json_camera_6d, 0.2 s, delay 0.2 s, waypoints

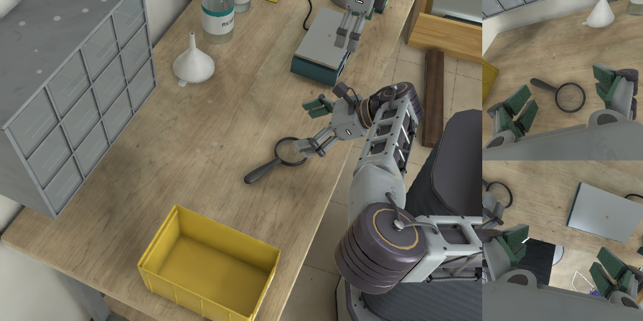R 265 -304 1212, -3 56 83, 42 -74 52, 112. L 146 -72 1182, -78 17 60, 24 -80 55, 104. Camera 1920, 4 -56 -83
{"right": {"position": [0.265, -0.304, 1.212], "rotation": [-0.906, -0.368, 0.210, 0.422, -0.744, 0.518], "gripper": 0.112}, "left": {"position": [0.146, -0.072, 1.182], "rotation": [-0.572, -0.575, -0.585, 0.241, -0.800, 0.550], "gripper": 0.104}}

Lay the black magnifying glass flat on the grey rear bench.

{"right": {"position": [0.264, -0.304, 1.212], "rotation": [-0.906, -0.369, 0.210, 0.423, -0.744, 0.517], "gripper": 0.112}, "left": {"position": [0.175, -0.086, 1.151], "rotation": [-0.571, -0.575, -0.586, 0.237, -0.799, 0.553], "gripper": 0.104}}
